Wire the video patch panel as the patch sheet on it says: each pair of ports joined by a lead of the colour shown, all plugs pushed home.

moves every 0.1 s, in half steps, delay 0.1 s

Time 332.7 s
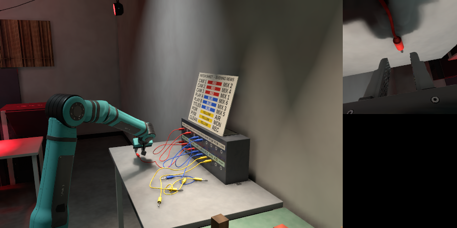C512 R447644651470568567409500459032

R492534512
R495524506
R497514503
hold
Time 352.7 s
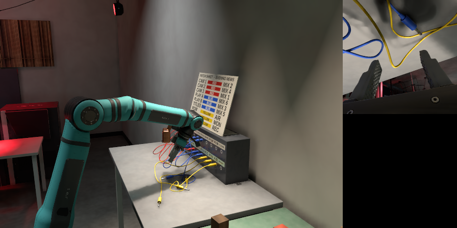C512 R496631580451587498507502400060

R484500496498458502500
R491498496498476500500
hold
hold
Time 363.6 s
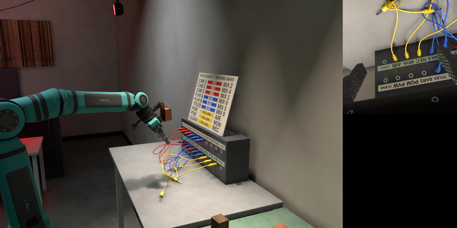C512 R491601565552583520464500593110

hold
hold
R498498499
hold
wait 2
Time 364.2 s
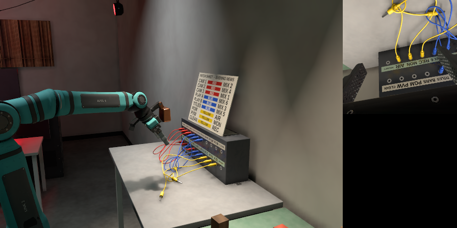C512 R490600562551584519464500593110

R498506510499492502493
R497518525499482504474
R494536549495466509500
R492554570493450512476
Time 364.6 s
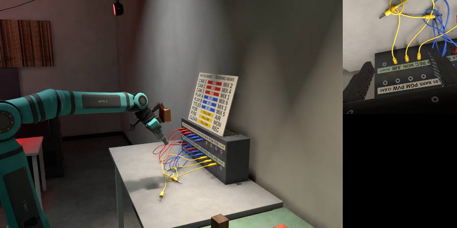C512 R490602565549584522459500591084

R488572592488434516500
R487584606487422518484
R486592614483414517500
R487594617482412516500
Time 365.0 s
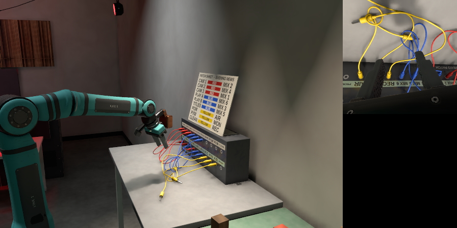C512 R489613578534589529432502573047

R487594615480410514500
R488592612479412511500
R487584601479420507500
R489572587481430506500
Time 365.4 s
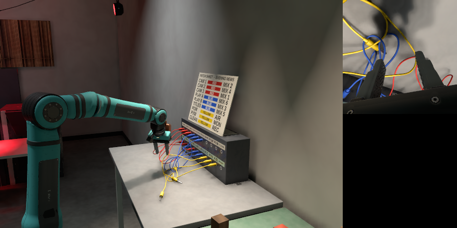C512 R487631600508596528403501524047

R494554564486446503500
R496536545490462503500
R496518524496478500500
hold
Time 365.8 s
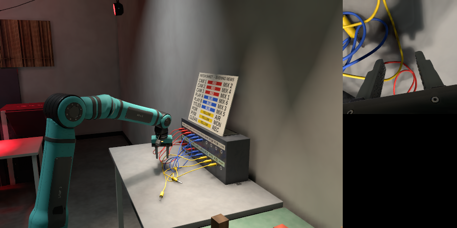C512 R486640611499598521400501495047

hold
hold
R498514498500500502481
R498532498
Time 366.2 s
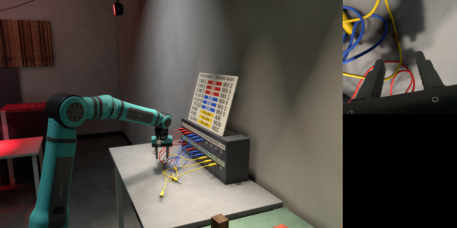C512 R486641612499598520400501490047

R498552498
R498560498
R498550498
R498536498
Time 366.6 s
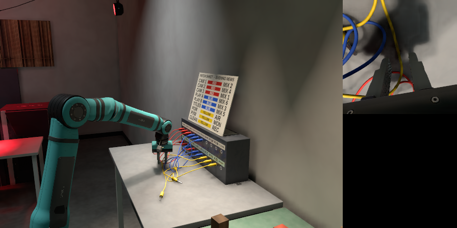C512 R485650612498598520400500490028

R498518498502500500500
hold
hold
hold
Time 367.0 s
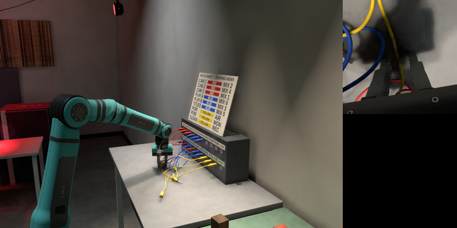C512 R485654612497598521400500490028

R498498498500500500472
hold
hold
hold
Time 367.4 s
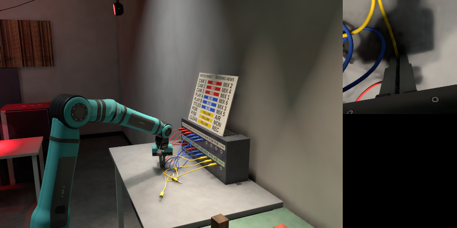C512 R485654612498598521400500490003

hold
hold
R498488496
R499476494
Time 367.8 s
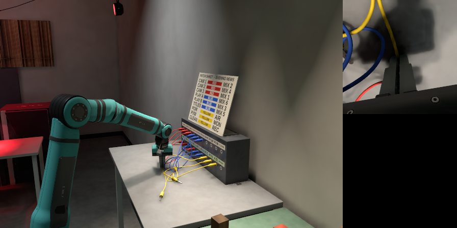C512 R485654612498598521400500490002

R501456490
R502438484
R502420478
R503410472
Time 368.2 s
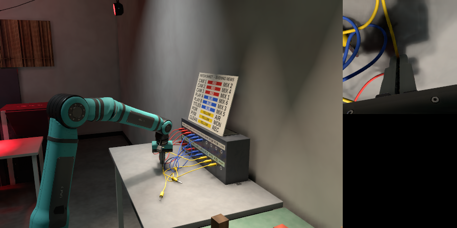C512 R486647610497598521400499490002

R505406468500498498500
R509408465
R510412459498496500500
R513416455498496500500
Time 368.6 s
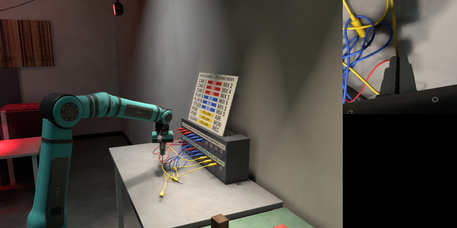C512 R487631605498598521401500489002

R513420451500494500500
R514420453500494500500
R514422455
R514424459500496500500
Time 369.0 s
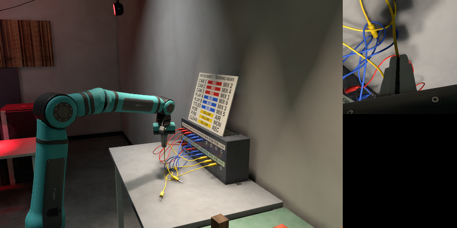C512 R489618598497598521401500486002

R513426465500496500500
R512426471500494500500
R512430476500494500500
R511432480500494500500
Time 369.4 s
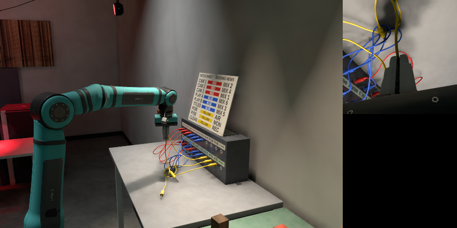C512 R492606592496598521401500483002

R512432480500494500500
R511432482500494500500
R512438482
R509444485500496500500
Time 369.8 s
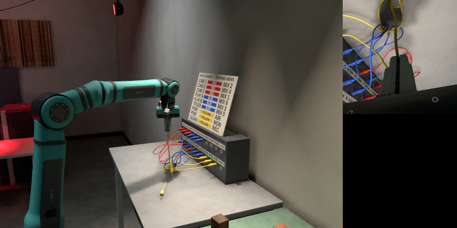C512 R494595589496598521402500480002

R505456487
R502468490
R499480494500498500500
hold
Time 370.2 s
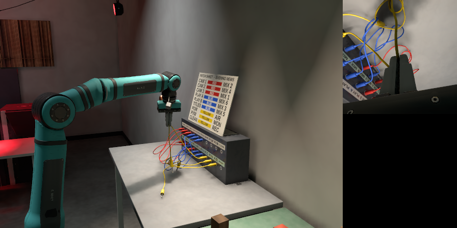C512 R495588587495598520402500479002

R498494498
hold
hold
hold
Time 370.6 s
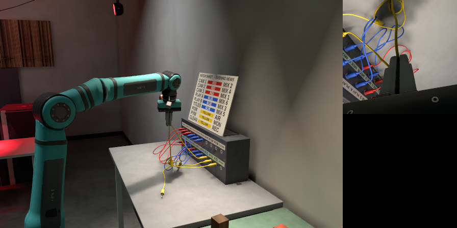C512 R496588587495598520402500478002

hold
R499494496498506500500
R502494492494514499500
R506492489488528497500
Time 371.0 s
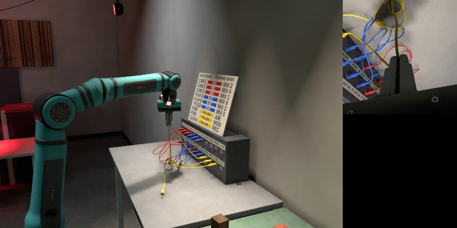C512 R496588587496598520402500480002

R510492488484538497500
R512490486480546499500
R511490485478550500500
R512490484476554502500
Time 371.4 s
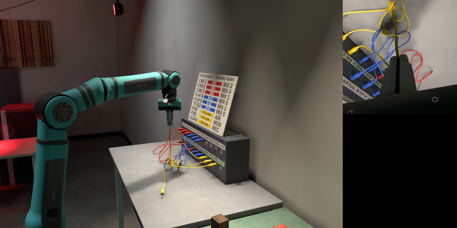C512 R498587585500599511400500502002

R511490483476554503500
R512492482477554505500
R511490483477554507500
R508490485478554509500
